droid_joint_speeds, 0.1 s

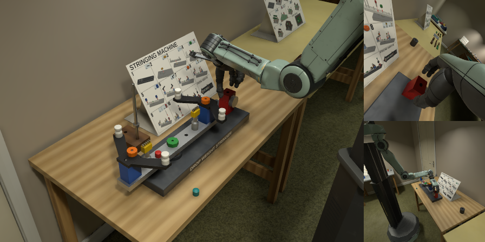R joints -32 17 75 -39 -89 79, 589 163 149, -3 -7 -100, 65 -76 3, 75, tips 19 9 149, 31 103 150, 8 103 150, -14 49 79. Torso joints 823. Base. Camera -588 579 895, 79 -16 -59, -19 -98 1

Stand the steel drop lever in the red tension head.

[-0.15, 0.00, 0.30, 0.01, -0.11, -0.30, 0.34, 0.000, 0.000, 0.000, 0.000, 0.000, 0.000, 0.000, 0.000, 0.000, 0.000, 0.000, 0.000, 0.000, 0.000, 0.000, 0.00]
